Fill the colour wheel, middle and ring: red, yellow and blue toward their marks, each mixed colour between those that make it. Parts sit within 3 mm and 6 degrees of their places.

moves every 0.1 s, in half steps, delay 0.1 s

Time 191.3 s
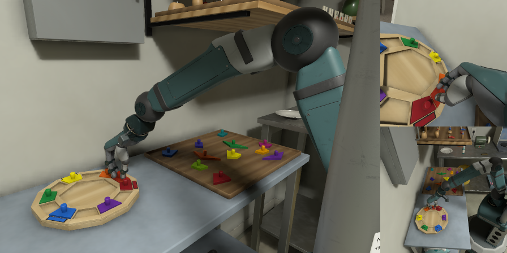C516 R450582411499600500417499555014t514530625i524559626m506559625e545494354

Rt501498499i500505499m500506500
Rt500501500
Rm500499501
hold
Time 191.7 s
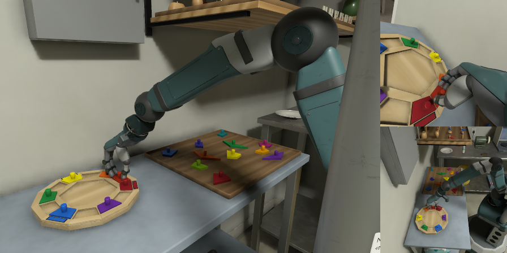C516 R450582411499600500417499555025t515527625i524566625m506567625e545494354

R503498500m500499500
R503492500
R503474500
R503456503
R510444510500502500500
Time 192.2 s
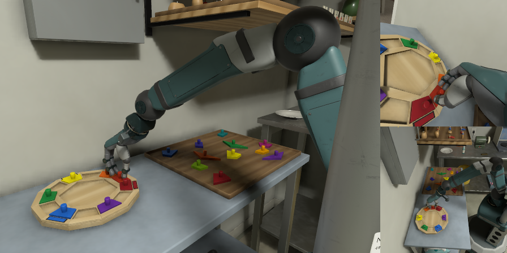C516 R450580411499600500417499555024t515527625i524566625m506566625e545494353

R514442517500504500500
R509462513
R504484504
hold
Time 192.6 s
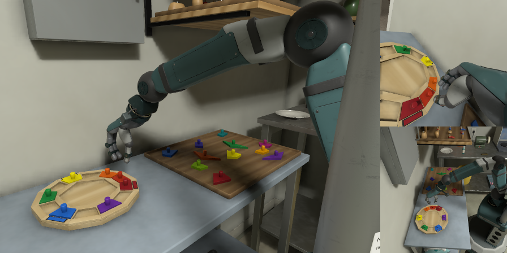C516 R452569413499600501418499557024t515527625i524566625m506566625e549492352

R501500501
hold
hold
R514500506500504500500
R532500514499506499500
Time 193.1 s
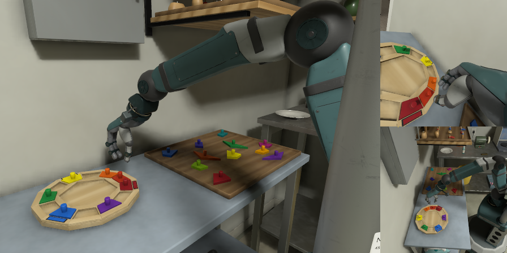C516 R453570414499600501418499557024t515527625i524566625m506566625e549492352

R560502529499512499500
R585504547497518497500
R614502561497524497500
R631498570496528496500
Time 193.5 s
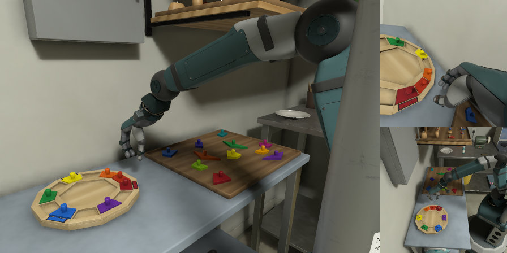C516 R466570420500600499424501565024t515527625i524566625m506566625e556490350

R640496571496532496500
R640498571496532496500
R643502572496532496500
R642506573496534496500
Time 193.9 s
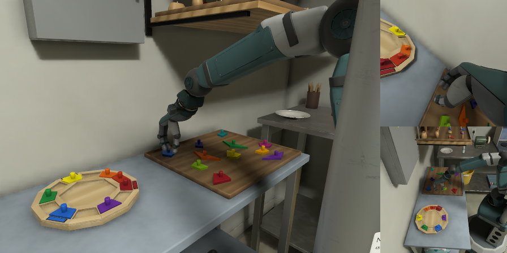C516 R493570433502600496440504580024t515527625i524566625m506566625e564489348

R645504576496534496500
R644498579497534497500
R647494576497534497500
R649494575496536496500
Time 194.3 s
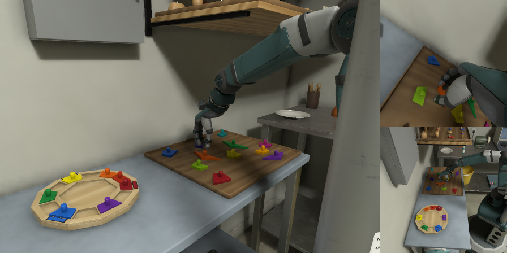C516 R520570448502600493461507592024t515527625i524566625m506566625e567489350

R649496575494534497500
R649502575496534498500
R647502573496532498500
R642502570496530498500
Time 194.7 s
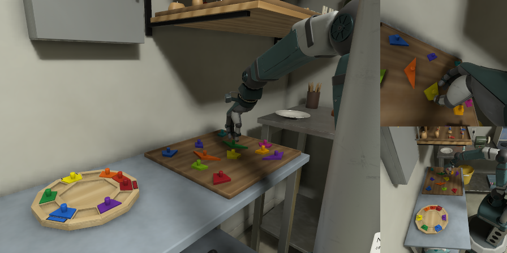C516 R544570460502599489481511598024t515527625i524566625m506566625e569490355

R624504560497524497500
R602506545499520499500
R568506526499512499500
R539508513
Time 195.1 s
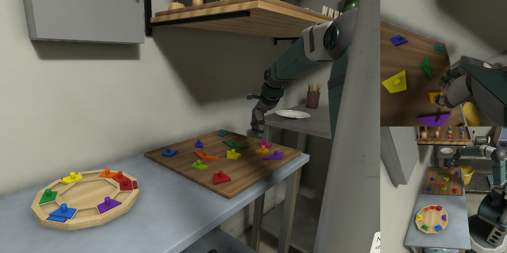C516 R569571472500599486501514599024t515527625i524566625m506566625e573493366

R518504505501502499500
hold
hold
hold
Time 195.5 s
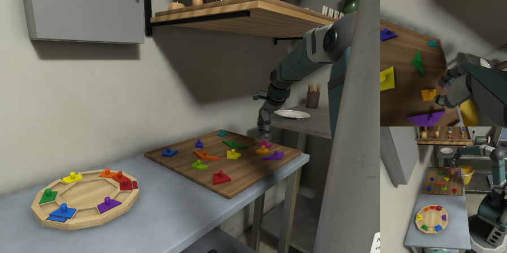C516 R573571473500599486502514599024t515527625i524566625m506566625e574493366

R499522499
R497544497
R496554496
R496548496
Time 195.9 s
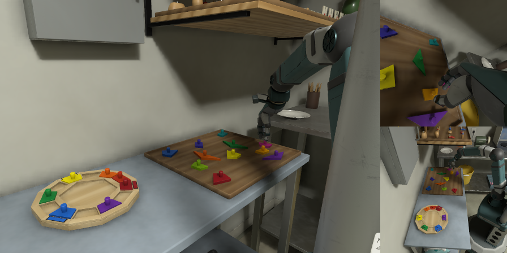C516 R572575473500599486502514599024t515527625i524566625m506566625e574493367

R497536497500500500500
R500526500
R500514500
hold
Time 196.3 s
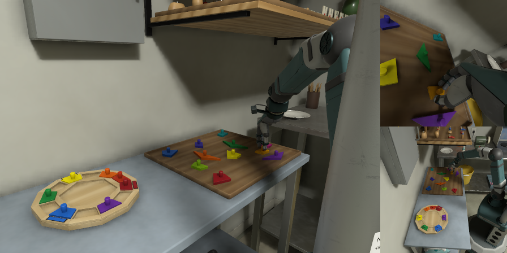C516 R572584473500599486502514599024t515527625i524566625m506566625e574494369

R500500500
Rt500506500i500497501m500496501
R500500500
Rt500506500i500496500m500495500
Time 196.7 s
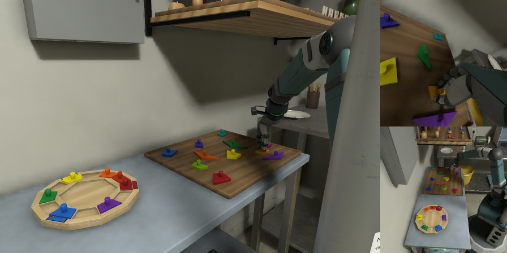C516 R572584473500599486502514599020t515530625i524565626m506564626e574494369

Rt500505500i500494500m500494500
Rt500505500i500494500m500494500
Rt500501500i500499500m500494500
Rt500502499i500498499m500499499
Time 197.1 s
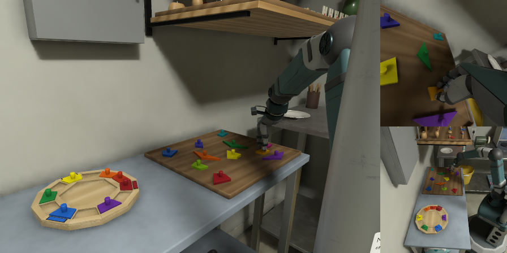C516 R572584473500599486502514599010t515534625i524560626m506557626e574494369

Rt501506498i499496499m500498499
R499500499t501507498
Rm500498499
hold
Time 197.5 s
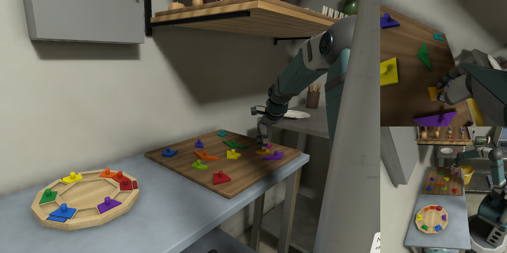C516 R572584473500599486502514599009t515534625i524560626m507557626e574494369

R500494500
R500486500
R500472500
R501460499
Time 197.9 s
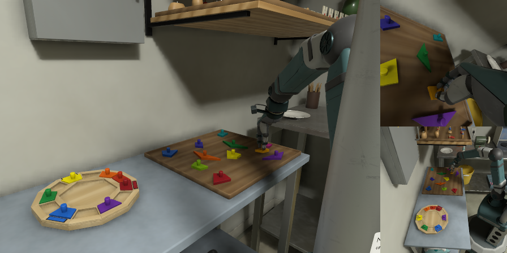C516 R572582472500599486502514599007t516536624i524558626m507558626e574494369

R500456500t499503499m500497498
R499462501
R499478501
hold
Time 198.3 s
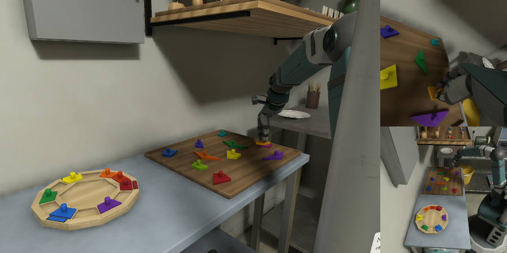C516 R572574473500599486502514599007t516536624i524557626m507557625e574493366

hold
hold
R499492499
R494482497499500501500
R478478488497502503500
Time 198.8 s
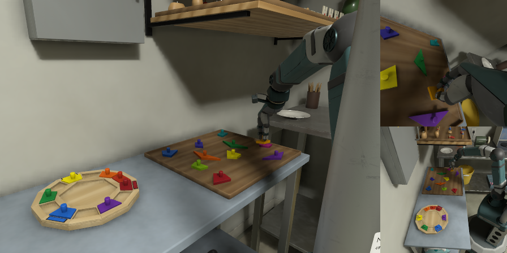C516 R572573472500599486502514599007t516536624i524557626m507557625e573493366

R454482477496504507500
R425490458493506510500
R402500441490506512500
R386502434488508514500
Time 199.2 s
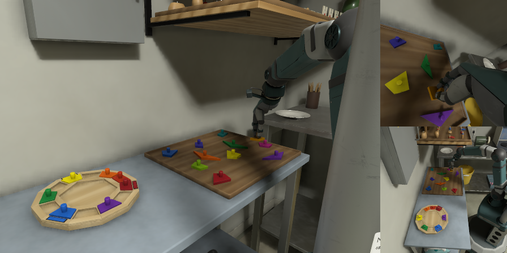C516 R561570466494598482504518598007t515536624i524557626m507557625e571491360

R378502431487508515500
R376498432485506514500
R375496433484506512500
R372496433483506511500
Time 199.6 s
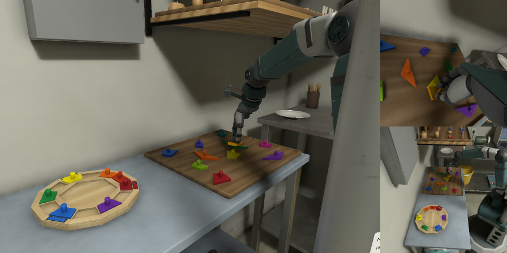C516 R540570454485596475506526596007t515536624i524557626m507557625e569490355

R368498432484506509500
R362498432483504508500
R362500432484504507500
R364502427483504505500
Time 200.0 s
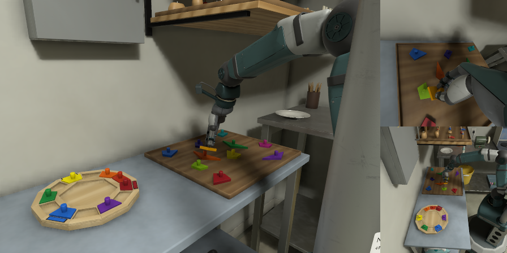C516 R511569438477591464508538592007t515536624i524557626m507557625e563490354

R368506423484506504500
R368506426484506501500
R367504427486506500500
R368504429486506500500
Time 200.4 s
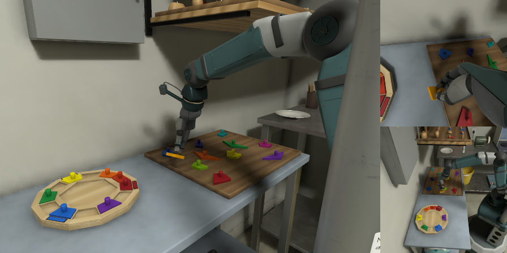C516 R485570424474586455510548587007t515536624i524557626m507557625e554492356

R368502426487508498500
R370500428489510497500
R371498429489510497500
R382504438490510495500
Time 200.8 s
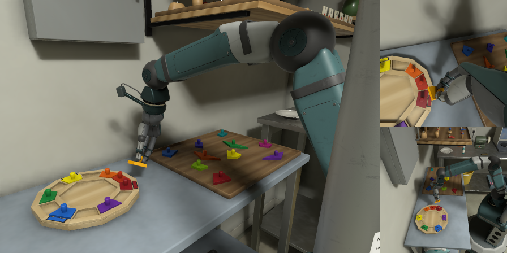C516 R459570410473582449516556582007t515536624i524557626m507557625e540498359

R397512448492510494500
R426522462494508497500
R456526473497506497500t498503499i500498499m499498500
R481524485
